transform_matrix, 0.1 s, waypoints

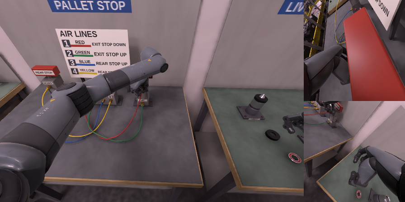R 429 -346 271, 1 1 -100, 90 44 1, 15, tips 17 24 108, 26 68 109, 6 44 75, -13 40 67. L 658 208 137, 14 -24 -96, 49 -83 28, 0, tips 16 -37 106, 25 -56 109, 6 -45 64, -14 -42 56. Base. Head 14 44. Camera 127 20 618, 70 17 -69, 24 -97 0
right matrix: -0.440 0.898 0.006 0.429 0.898 0.440 0.006 -0.346 0.002 0.008 -1.000 0.271; gripper: 0.015; thumb: 0.017 0.024 0.108; index: 0.026 0.068 0.109; middle: 0.006 0.044 0.075; ring: -0.013 0.040 0.067
left matrix: 0.862 0.488 0.136 0.658 0.507 -0.827 -0.245 0.208 -0.007 0.280 -0.960 0.137; gripper: 0.000; thumb: 0.016 -0.037 0.106; index: 0.025 -0.056 0.109; middle: 0.006 -0.045 0.064; ring: -0.014 -0.042 0.056
base: 0.000 0.000 0.000
head: 0.243 0.767

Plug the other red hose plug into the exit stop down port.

right matrix: -0.436 0.900 0.004 0.432 0.900 0.436 0.006 -0.346 0.004 0.006 -1.000 0.270; index: 0.026 0.067 0.109
left matrix: 0.864 0.484 0.141 0.664 0.504 -0.829 -0.244 0.207 -0.001 0.282 -0.960 0.136; gripper: 0.001; thumb: 0.020 -0.049 0.100; index: 0.024 -0.040 0.100; ring: -0.013 -0.042 0.056
head: 0.240 0.767
